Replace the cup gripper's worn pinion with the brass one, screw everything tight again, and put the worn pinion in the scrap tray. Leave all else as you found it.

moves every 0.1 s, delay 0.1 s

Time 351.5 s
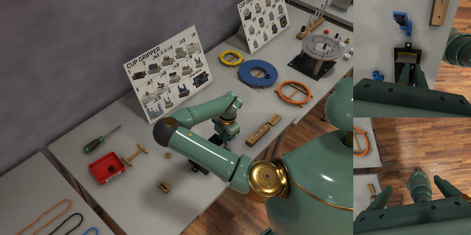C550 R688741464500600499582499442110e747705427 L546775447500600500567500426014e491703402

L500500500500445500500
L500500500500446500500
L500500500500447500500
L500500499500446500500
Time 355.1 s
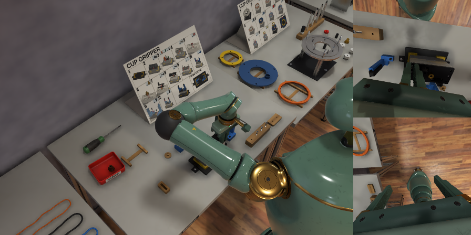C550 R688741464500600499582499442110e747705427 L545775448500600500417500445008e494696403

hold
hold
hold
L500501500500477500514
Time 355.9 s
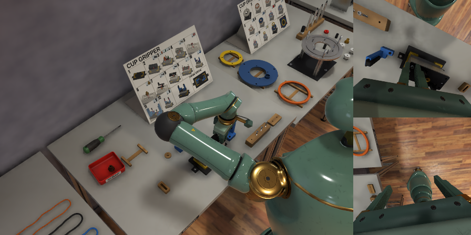C550 R688741464500600499582499442110e747705427 L545775448500600500451500413014e493697403

L500501499500446500500
L500501499500446500500
L500501500501445500500e498507499
L499501500501446500500
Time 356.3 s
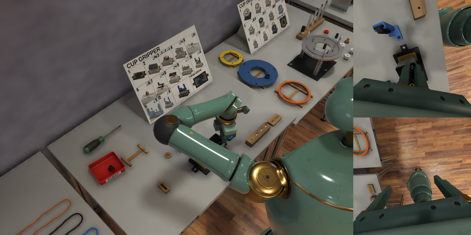C550 R688741464500600499582499442110e747705427 L545775447500600500532500405014e492701403

L499501499500447500500
L500501500500446500500
L501500500500447500500
L501500500500446500500
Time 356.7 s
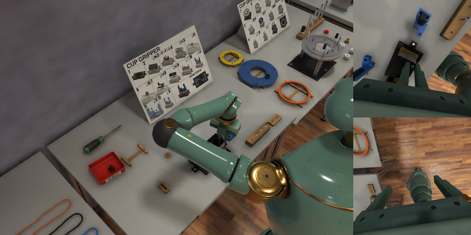C550 R688741464500600499582499442110e747705427 L545775447499600500591501460014e491704402

L500501500501446500500e498506498
L500501500501445500500
L500501500500446500500
L500501500500447499500
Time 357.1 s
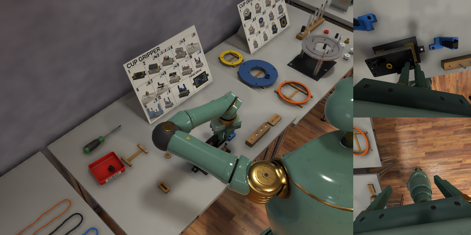C550 R688741464500600499582499442110e747705427 L546775447500600500591500541014e491708402

L500501500500446500500
L500501499500447500500
L501501499500446500500
L501501500500446500500e500507500
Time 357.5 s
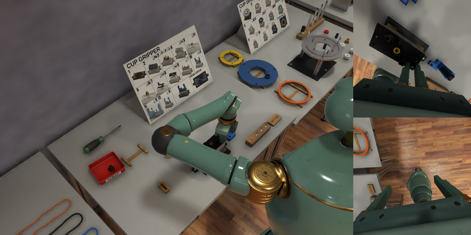C550 R688741464500600499582499442110e747705427 L546775448500600500532500595014e490712401

L501501500500450500500
L500501500500469500500
L500501500500494500486
L500500500500522500500
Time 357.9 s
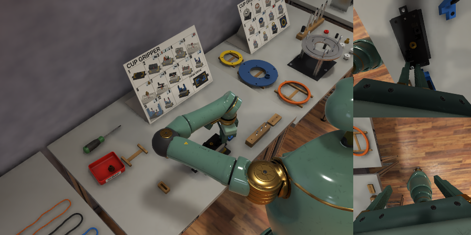C550 R688741464500600499582499442110e747705427 L546775448500600500475500597014e490715401

L500500500500544500500
L500500500500552500500
L500500500500554500500
L500500500500554500500
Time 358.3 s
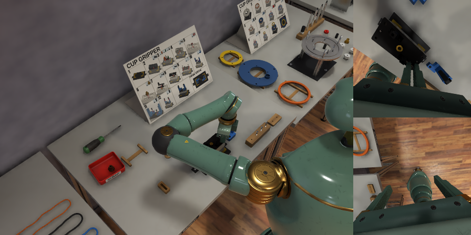C550 R688741464500600499582499442110e747705427 L546775447500600500538501592008e490713402

L500500500500555500500
L500500500500554500500e501488501
L500500500500554500500
L500500500500554500500
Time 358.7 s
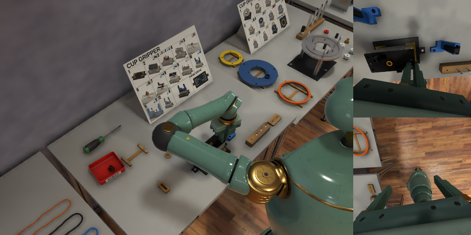C550 R688741464500600499582499442110e747705427 L546775447500600500594501534008e491709402

L500500500500554500500
L500500500500553500500
L500500500500554500500
L499500500500554500500
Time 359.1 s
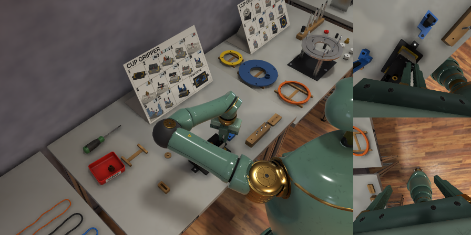C550 R688741464500600499582499442110e747705427 L546775447499600500589500454008e491705403

L500500500500554500500e501489500
L500500500500553500500
L500501500500554500500
L500501500500555500500
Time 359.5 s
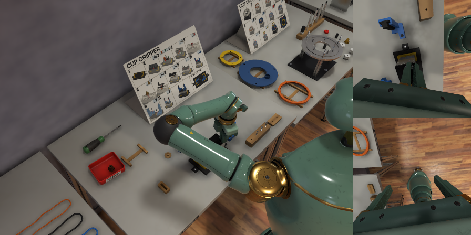C550 R688741464500600499582499442110e747705427 L545775447500600500525500403008e492701403

L500501500500554500500
L500501500500554500500
L500501500500553500500
L500501500500554500500
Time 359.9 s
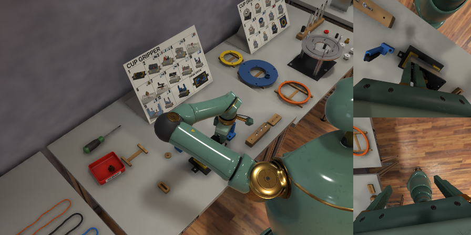C550 R688741464500600499582499442110e747705427 L545775447500600500445500416008e493698403

L500501500500550500500e504491501
L500501500500530500500
L500501500500510500500
hold
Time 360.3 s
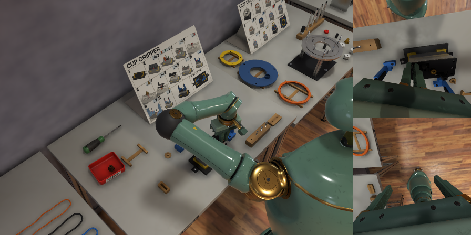C550 R688741464500600499582499442110e747705427 L545775448500600500408500460008e494695404

hold
L500501500500477500515
L500501500500453500506
L500501500500445500500
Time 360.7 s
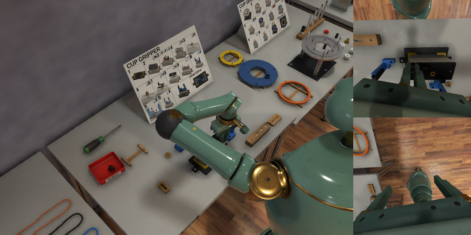C550 R688741464500600499582499442110e747705427 L545775448500600500420500440022e494695404

L500501500500445500500
L500501500500446500500
L500501500500447500500
L499501500501447500500
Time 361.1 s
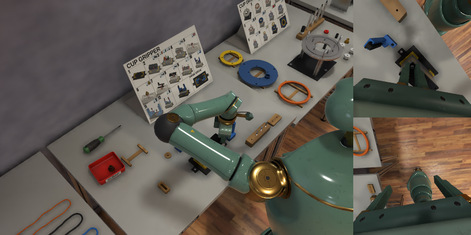C550 R688741464500600499582499442110e747705427 L545775447500600500491500400014e493699403

L499501499501446500500e498506498
L500501499500446500500
L501500500500446499500
L500500500500446500500
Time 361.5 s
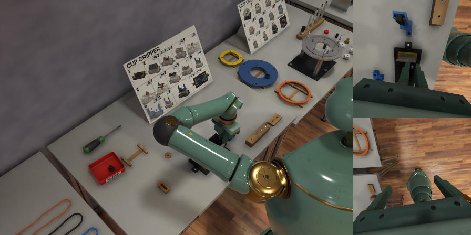C550 R688741464500600499582499442110e747704427 L545775447500600500568500426014e492702403

L500500500500447500500
L500500499500446500500
L500500499500446500500
L500500500500447500500e499506499
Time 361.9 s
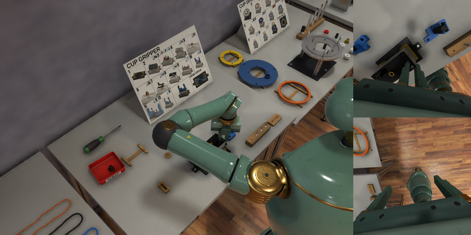C550 R688741464500600499582499442110e747705427 L546775447500600500600500501014e491706402

L500500500500447500500
L500500499500446500500
L500500499500446500500
L500501500500446500500
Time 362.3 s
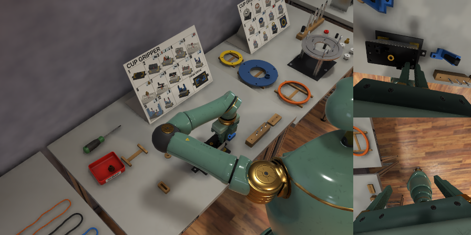C550 R688741464500600499582499442110e747704427 L546775447500600500568500574014e490710402

L500500500500446500500
L500501499500447500500e500507500
L500501499500450500500
L501501499500469500500
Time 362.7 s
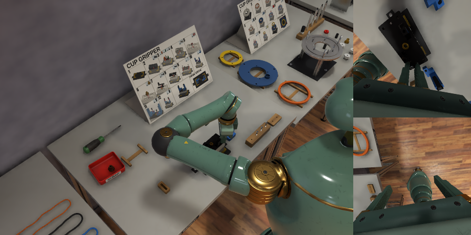C550 R688741464500600499582499442110e747705427 L546775448500600500491500600014e490714401

L501501500500494500486
L501501500500522500500
L501501500500544500500
L500501500500553500500
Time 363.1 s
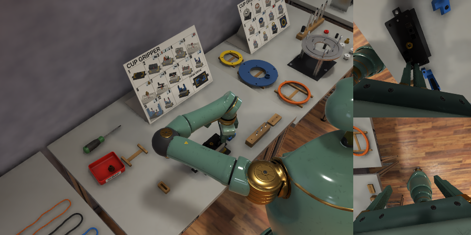C550 R688741464500600499582499442110e747705427 L546775448500600500498500600008e490715401

L500501500500555500500
L500501499500555500500
L500501499500555500500
L500500499500555500500e501488501
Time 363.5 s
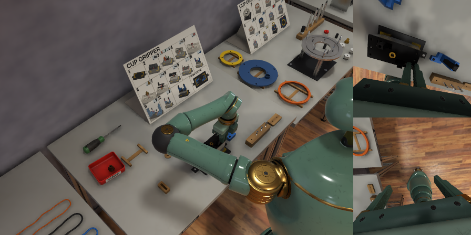C550 R688741464500600499582499442110e747705427 L546775447500600500573500569008e490711402

L500500499500554500500
L500500499500554500500
L500500499500554500500
L500500499500553500500
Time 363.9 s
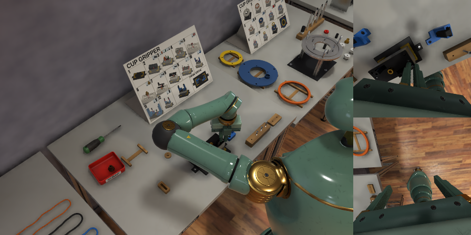C550 R688741464500600499582499442110e747705427 L546775447500600500600500493008e491707402

L499500499500554500500
L499500500500554500500
L499500500500553500500e503489502
L499500500500553500500
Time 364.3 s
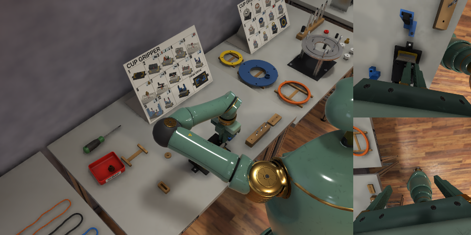C550 R688741464500600499582499442110e747705427 L546775447500600500562500421008e491703402

L499501500500554501500
L499501500500554501500
L499501500500554500500
L499500500500553500500
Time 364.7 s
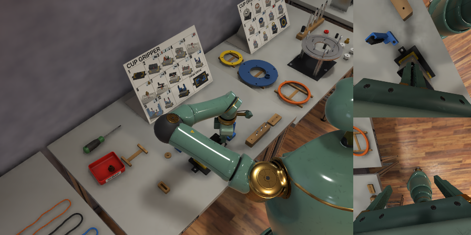C550 R688741464500600499582499442110e747705427 L545775447500600500483500401008e493699403

L499500500500554500500
L500500500500554500500
L500500500500549500500e504490502
L500500500500530500500
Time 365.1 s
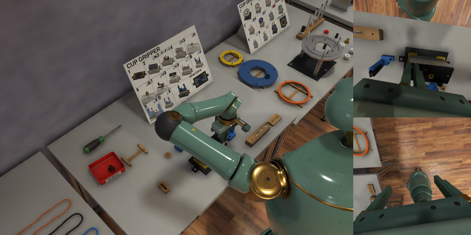C550 R688741464500600499582499442110e747705427 L545775448500600500416500445008e493696403

L500500500501510500500
hold
L500500500500500500500
L500500500500496500514
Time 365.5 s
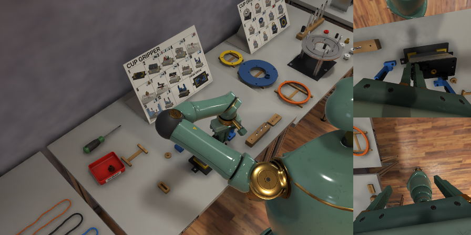C550 R688741464501600499582499442110e747704427 L545775448501600501408501461008e494694403

L500500500500477500506
L500500500500456500500
L500500500500448500500
L500501500500446500500
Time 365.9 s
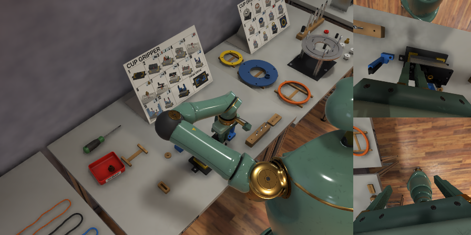C550 R688741464500600499582499442110e747704427 L545775448500600500434500425014e493696403

L500500500500446500500
L500500499500446500500
L500501499500446500500
L501501499500447500500e498505499
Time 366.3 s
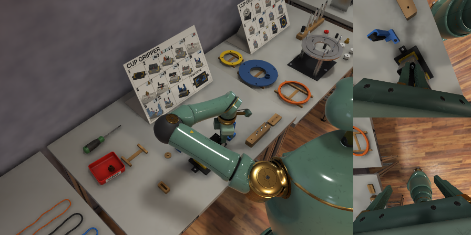C550 R688741464500600499582499442110e747704427 L545775447500600500512500401014e492700403

L500501500500447500500
L500501499500445500500
L499501499500446500500
L499500500500446500500
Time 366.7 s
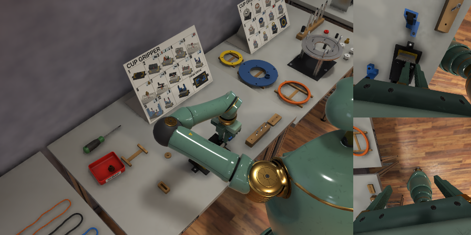C550 R688741464500600499582499442110e747704427 L546775447500600500581500442014e492703403

L499500500500446500500
L500501500500447500500
L500500499500446500500
L500500499500446500500e499505499
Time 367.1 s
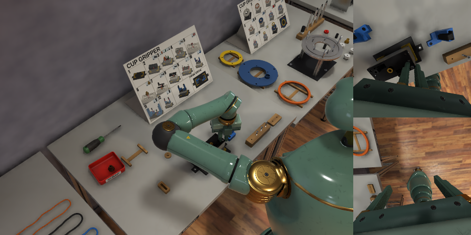C550 R688741464500600499582499442110e747704427 L546775447500600500598500521014e491707402

L500500499500447500500
L501500499500446500500
L501500500500446500500
L500500500500447500500
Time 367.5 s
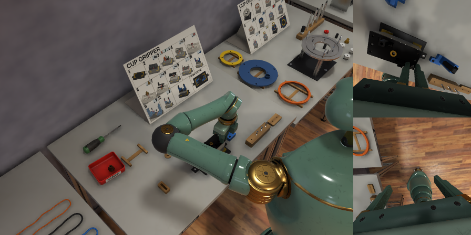C550 R688741464500600499582499442110e747704427 L546775447500600500551500586014e490711401

L500500499500446500500
L500500499500450500500
L500500500500469500500
L500500500500493500486
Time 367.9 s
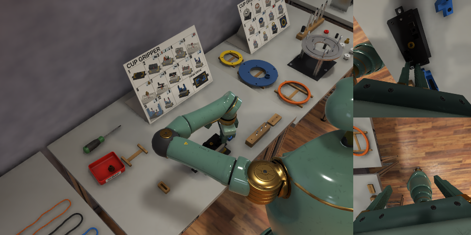C550 R688741464500600499582499442110e747704427 L546775448500600500477500597014e490715401

L501500500500522500500
L500500500500544500500e500489501
L500500500500552500500
L500501500500555500500
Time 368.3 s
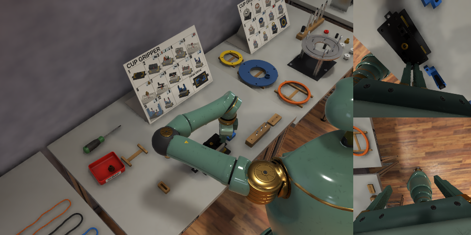C550 R688741464501600499582499442110e747704427 L546775448500600500518500598008e490714401

L500501500500554500500
L500501500500553500500
L500501499500554500500
L500501499500554500500
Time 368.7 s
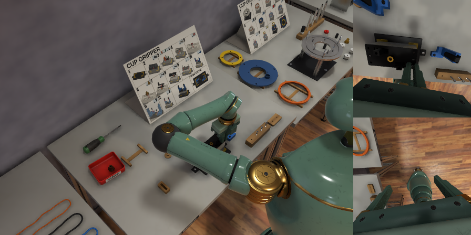C550 R688741464500600499582499442110e747705427 L546775447500600500585500552008e491710402

L500501499500553500500e501490501
L500501499500554500500
L500501499500554500500
L500501499500554500500
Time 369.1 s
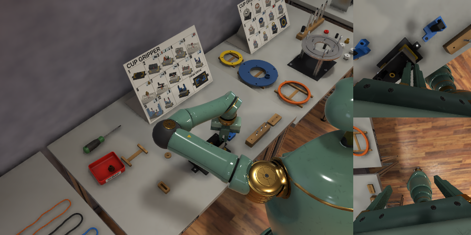C550 R688741464500600499582499442110e747705427 L546775447500600500596500473008e491706402

L500501499500554500500
L499501499500553500500e503489501
L499501499500554500500
L499501499500554500500
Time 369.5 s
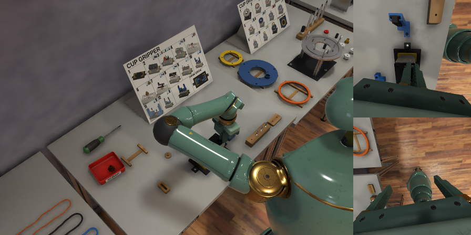C550 R688741464500600499582499442110e747704427 L545775447500600500544500410008e492702403

L499501500500553500500
L500501500500554500500
L499501500500554501500
L499501500500555501500
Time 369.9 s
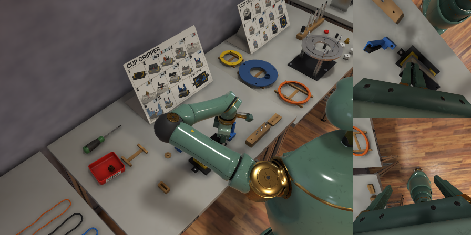C550 R688741464500600499582499442110e747704426 L545775447500600500464500407008e493698403

L499500500500554500500
L499500500500550500500
L499500500500531500500
hold
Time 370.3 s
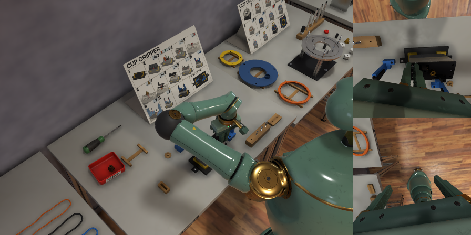C550 R688741464500600499582499442110e747704426 L545775448500600500410500457008e494695403

hold
hold
L500500500500477500514
L500500500500454500506
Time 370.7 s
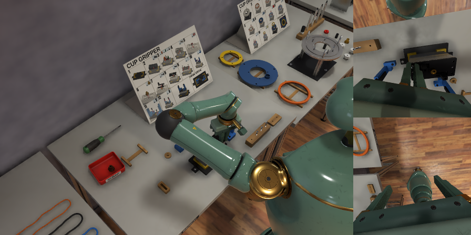C550 R688741464500600499582499442110e747704426 L545775448500600500410500456010e494695403

L499500500500447500500e498504499
L500500500501446500500
L500500500500447500500
L500501499500447500500
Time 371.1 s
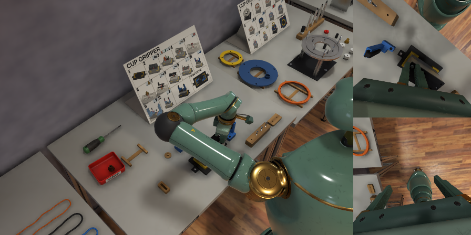C550 R688741464500600499582499442110e747705427 L545775448500600501471501404014e493697403

L500501499500447500500
L501501499500446500500
L501500500500446500500
L500500500500446500500
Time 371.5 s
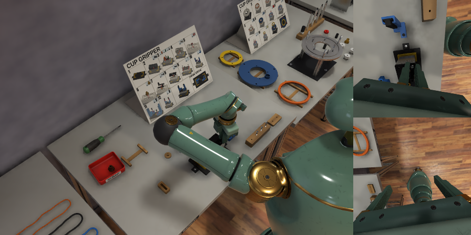C550 R688741464500600499582499442110e747705427 L545775447500600500551500414014e492701403

L500500499500446500500e497507498
L500500499500446500500
L499500499500447500500
L499500500501446500500
